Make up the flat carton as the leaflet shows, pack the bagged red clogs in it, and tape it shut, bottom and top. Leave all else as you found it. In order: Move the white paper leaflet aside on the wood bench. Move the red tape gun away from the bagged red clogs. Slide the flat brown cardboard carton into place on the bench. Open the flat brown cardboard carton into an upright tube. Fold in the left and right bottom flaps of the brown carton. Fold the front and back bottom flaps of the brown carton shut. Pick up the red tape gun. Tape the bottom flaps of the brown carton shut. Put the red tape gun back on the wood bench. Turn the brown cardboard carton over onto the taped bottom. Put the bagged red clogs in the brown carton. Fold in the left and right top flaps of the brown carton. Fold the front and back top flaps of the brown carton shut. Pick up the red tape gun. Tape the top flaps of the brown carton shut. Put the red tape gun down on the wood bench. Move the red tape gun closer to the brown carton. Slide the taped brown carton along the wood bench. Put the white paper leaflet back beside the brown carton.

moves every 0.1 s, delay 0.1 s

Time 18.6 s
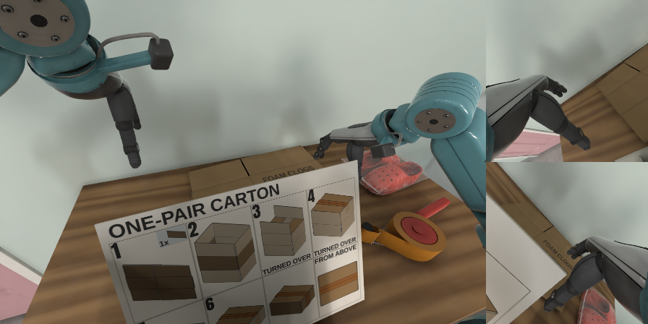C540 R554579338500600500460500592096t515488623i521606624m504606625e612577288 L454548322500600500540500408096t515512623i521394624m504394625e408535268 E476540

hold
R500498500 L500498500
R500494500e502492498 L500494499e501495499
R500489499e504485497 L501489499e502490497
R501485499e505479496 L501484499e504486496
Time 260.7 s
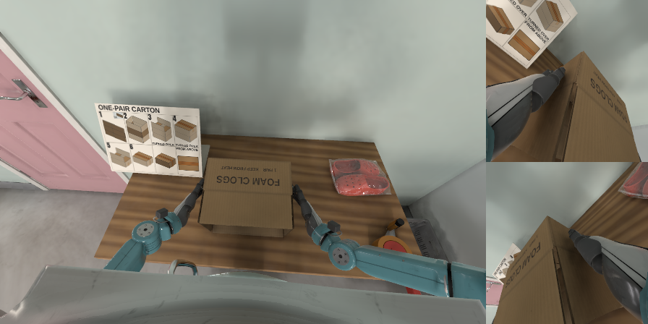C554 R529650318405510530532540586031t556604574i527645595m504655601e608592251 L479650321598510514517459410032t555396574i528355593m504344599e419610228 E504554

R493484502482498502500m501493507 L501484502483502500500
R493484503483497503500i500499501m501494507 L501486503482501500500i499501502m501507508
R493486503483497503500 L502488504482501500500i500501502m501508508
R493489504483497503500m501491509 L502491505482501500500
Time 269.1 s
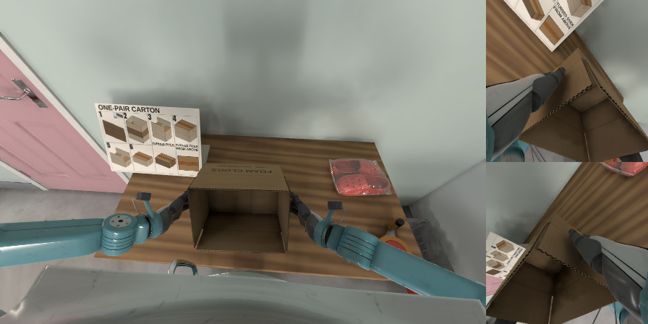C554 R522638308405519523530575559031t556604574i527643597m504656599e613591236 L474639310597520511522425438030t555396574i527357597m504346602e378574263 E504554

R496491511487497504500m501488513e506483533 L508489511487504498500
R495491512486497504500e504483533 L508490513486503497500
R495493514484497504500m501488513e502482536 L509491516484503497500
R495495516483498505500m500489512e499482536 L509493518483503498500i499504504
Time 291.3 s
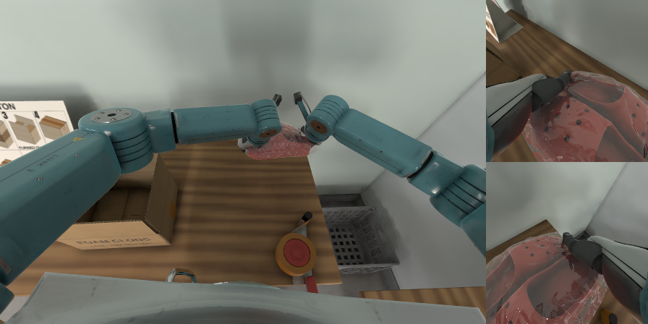C554 R540624356446583516581545539000t560593583i525588623m505560623e595574285 L515626355551583522585456471000t561407583i526401622m505440623e447563309 E504554

R483460485504501501500e503489506 L493459488505504500500e481479507
R482460484504501501500i500495500e499490507 L492459488504504500500
R480463481504502500500i501494500e495492507 L491460485503504500500
R477466478503503500500e491494509 L489462483503505500500
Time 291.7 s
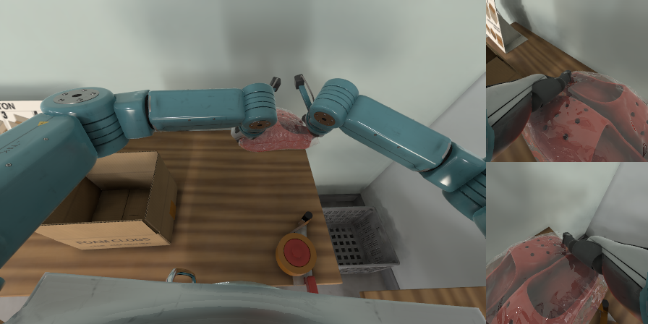C554 R536607350447581524582542539000t560593583i525587623m505560623e598570286 L511609351552581526584458464000t561406583i526401622m505440623e438556311 E504554

R475471476502503500500e487495510 L485467481503506499500
R474475475501503500500i500494500 L482472479502506499500
R473477475501503500500 L482475477501506500500
R474479476501503500500 L483478477500506500500
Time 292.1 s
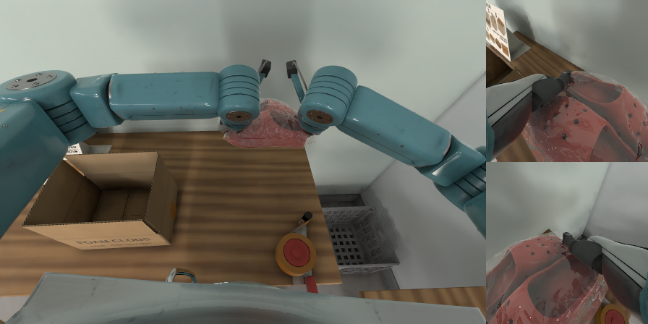C554 R527595341448580530584541535000t560593583i525587623m505560623e593568290 L503595343554580526581459458000t560406583i526401622m505440623e427550312 E504554

R482487484 L490486485500504500500
R491495494i501494500 L498494494
hold
hold
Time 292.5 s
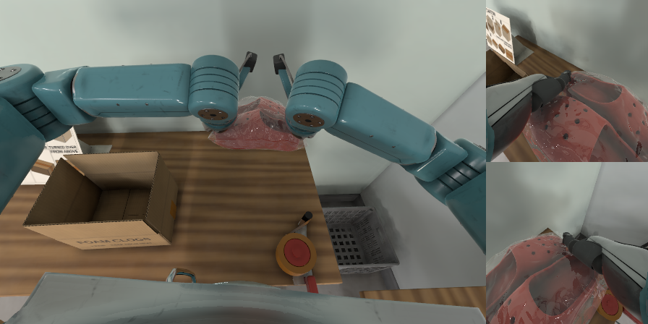C554 R521590335450580533585541532000t560593583i525586623m505560623e587568293 L497590338555580525579460454000t560406583i526401622m505440623e421548311 E504554

Ri500494500
hold
hold
L504499498
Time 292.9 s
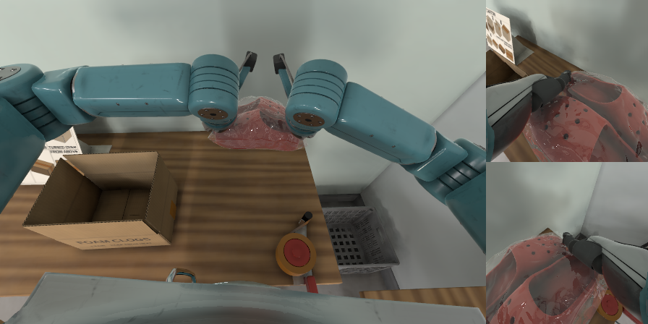C554 R521590335450580532585541532000t560593583i525585623m505560623e587568293 L497590338555580524579460454000t560406583i526401622m505440623e421547310 E504554

hold
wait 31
B499502500
B497509502
B493519504
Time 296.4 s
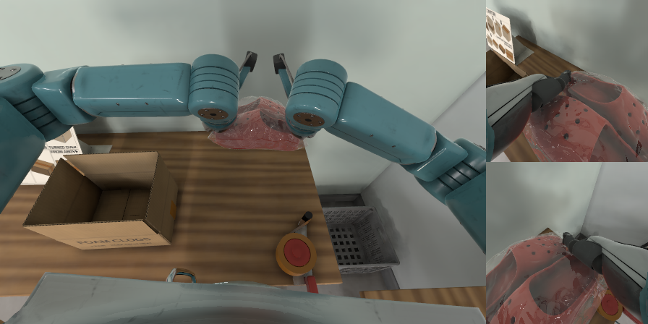C554 R521590335449580532585541532000t560593583i525585623m505560623e587568293 L497590338555580524579460455000t560406583i526401622m505440623e421547310 E504554

B489529506
B486537508
B483545509
B480551510
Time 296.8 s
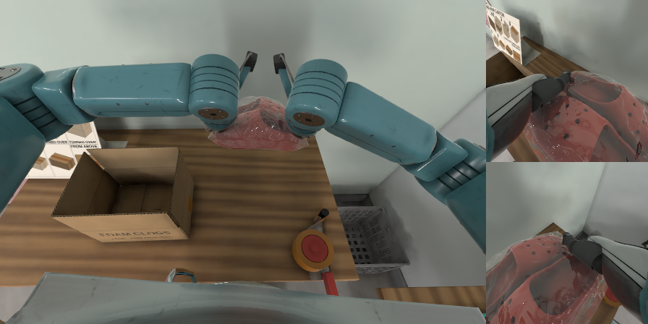C554 R521590335449580532585541532000t560593583i525585623m505560623e590568293 L497590338555580524579460455000t560406583i526401622m505440623e423547311 E504554

B478556511
B477559512
B477562513
B476562513
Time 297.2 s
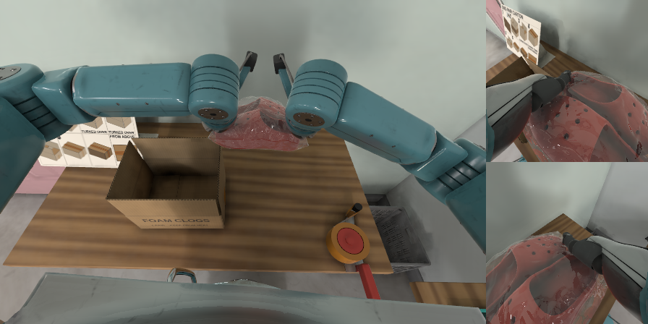C554 R521590335450580532585541532000t560593583i525585623m505560623e591568293 L497590338555580524579460454000t560406583i526401622m505440623e425547312 E504554

B476561512
B478559512
B479555511
B481549510
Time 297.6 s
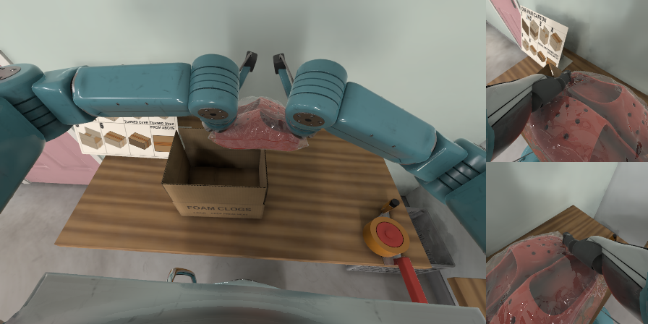C554 R521590335450580532585541532000t560593583i525585623m505560623e591568293 L497590338555580524579460454000t560406583i526401622m505440623e424547312 E504554

B484542509
B487534507
B490525505
B494516504
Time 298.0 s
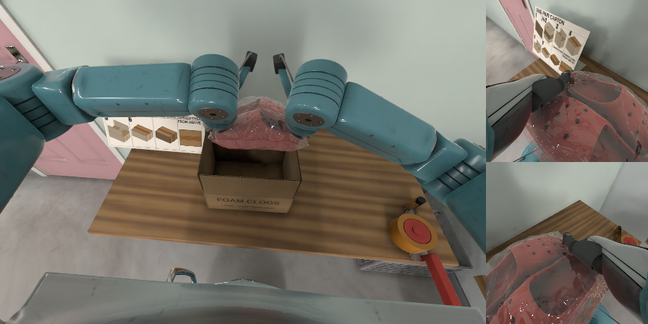C554 R522590335450580532585540532000t560593583i525585623m505560623e589568293 L498590338555580524579459454000t560406583i526401622m505440623e423547311 E504554

B498507502
hold
hold
hold
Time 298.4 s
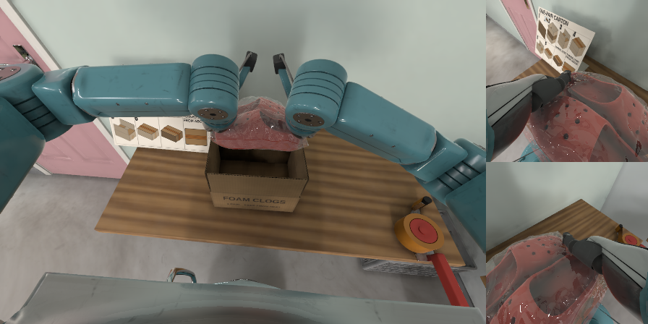C554 R521590335450580532585541532000t560593583i525585623m505560623e587568293 L497590338555580524579460454000t560406583i526401622m505440623e420547310 E504554

hold
hold
hold
hold
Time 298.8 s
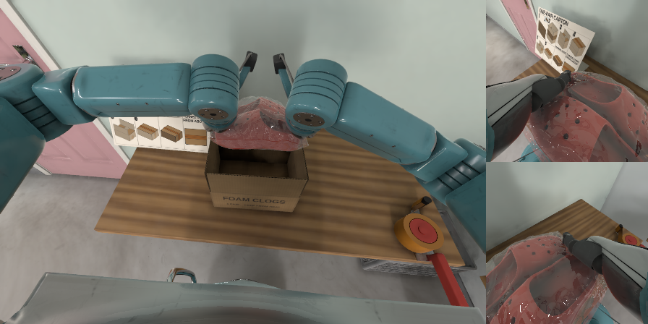C554 R521590335450580532585541532000t560593583i525585623m505560623e587568293 L497590338555580524579460454000t560406583i526401622m505440623e421547310 E504554

hold
hold
hold
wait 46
R492513505494498501500 L504514502494502500500
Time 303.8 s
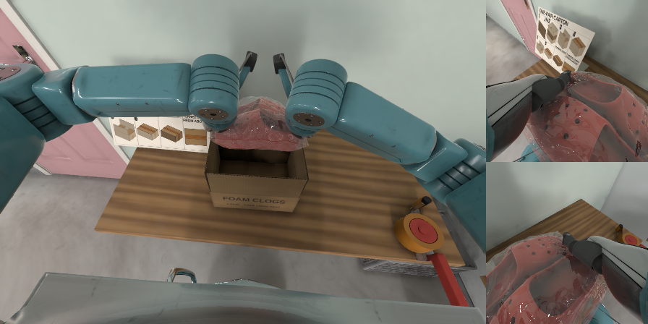C554 R521590335450580532585541532000t560593583i525585623m505560623e587568293 L497590338555580524579460454000t560406583i526401622m505440623e421547310 E504554

R488528510488497501500 L504530506487502501500
R489538510486497501500 L504540506485502501500
R491541506487498501500 L505542503488502501500
R493542503489498501500 L507542501490502500500
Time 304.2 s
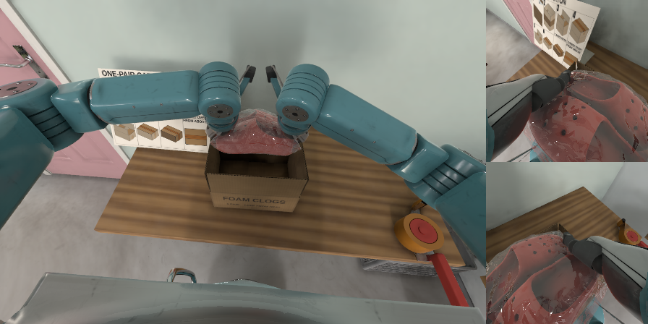C554 R519602338448584518584547526000t560594583i524585623m505560623e584571292 L497603340554584510580454462000t560406583i526401622m505439623e422552310 E504554

R494542502491498501500e493511496 L507540501491502500500e511515498
R494542503493498501500e493510496 L506540501492502500500e511514498
R494542503495498501500e492511496 L506539501494502500500e511515498
R494540502496498500500 L507538499496502500500
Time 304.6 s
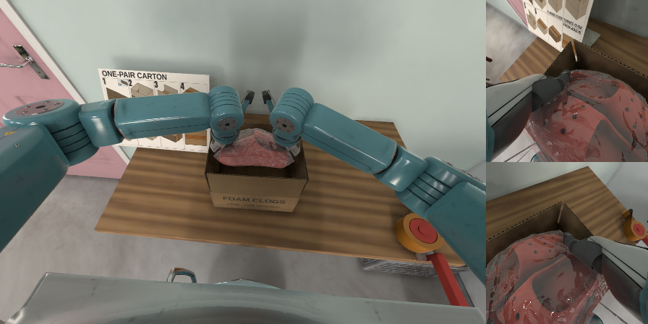C554 R519620339447584507584551520000t560594582i524585623m505560623e582576290 L497621341553585499580450468000t559405582i526401622m505439623e424560309 E504554

R494536501497499500500 L508536499497502500500t500501501
R494532500497499501500 L509531499498502500500
R494527500498498501500 L508527498498502500500
R493524500499498500500 L507523498498502499500
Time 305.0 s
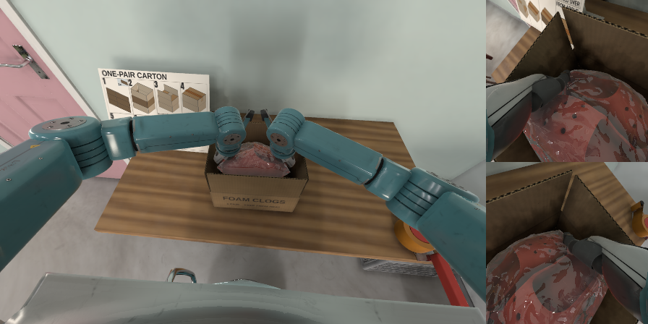C554 R519635340447585503584552517000t560594582i524585623m505560623e580581288 L498635341552585495581449470000t559405582i526401622m505439623e428567307 E504554

R492522500499498500500 L507520499
R492521499 L507519499499501499500
R493519499499499501500 L507518498
R493512499 L507511498
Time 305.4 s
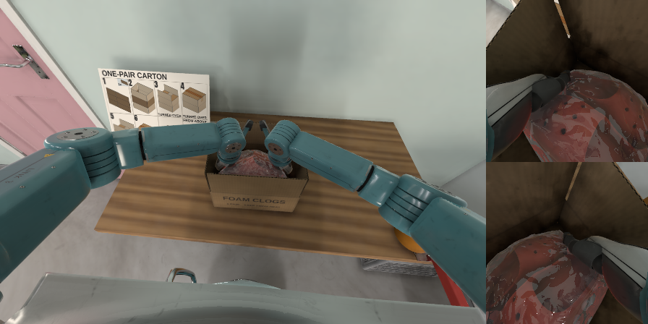C554 R519644340447585501584552517000t560594582i524585623m505560623e577584286 L498645341552585493581448472000t559405582i526401622m505439623e431571305 E504554

L507503498500502500500
R492500500500498500500
hold
hold
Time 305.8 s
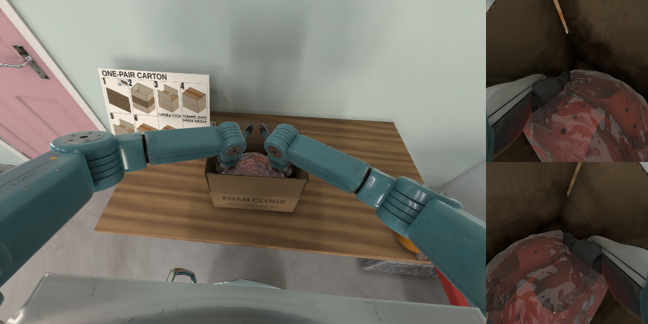C554 R519647340447585500584552516000t560594582i524585623m505560623e576585286 L497647341552585493581448472000t559405582i526401622m505439623e432573304 E504554

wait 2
R492499499499498501500t501499501i501498500m500504502 L508499498499502499500t501502502i501503500m500497502
R492500499t504497503i504515500m500530507 L509500499t505504503i503492498m500475506
Rt507495503i505529495m500558503 L509500499499502499500t508506504i505480494m501440502
Rt507495503i506531492m500556497 Lt508506504i505480492m501444498
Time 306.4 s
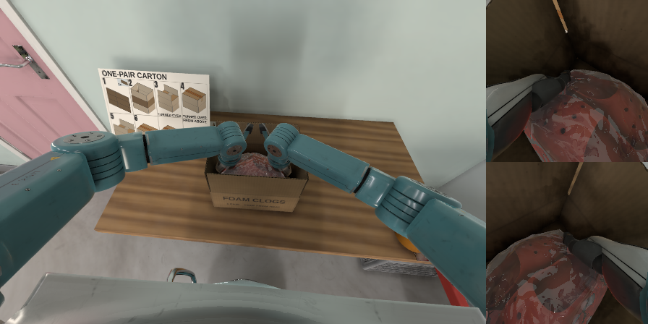C554 R519647340447585499583553515000t561594583i525590623m505568627e576585286 L498648341552585492581448473000t560406582i526397621m505432626e433573304 E504554

Rt507494503i506525489m501545488 Lt507506504i504486493m501455489
R494499500t505495503i505516491m501532483 L505498498t506505503i503494496m501469483
Rt505496503m501523485 Lt504504502m501478485
Ri503502498m500514490 Li502503502m501486490
